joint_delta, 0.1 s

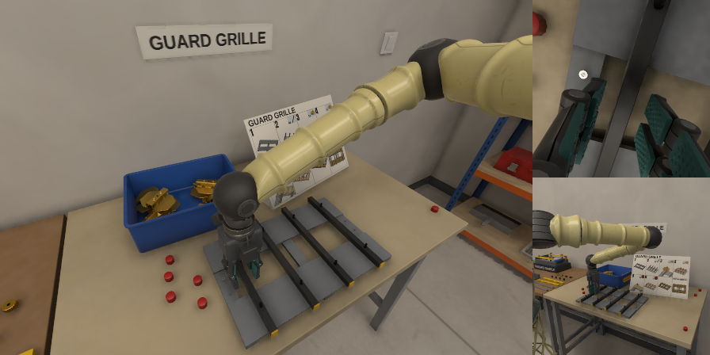R joints 70 72 81 121 70 70 -89, 547 -365 42, 0 0 -100, -61 -79 0, 40. Torso joints 751. Base. Camera 374 -73 555, 30 -75 -58, -92 -38 1

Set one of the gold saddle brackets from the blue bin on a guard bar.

R515508503513508511501504 B500500500
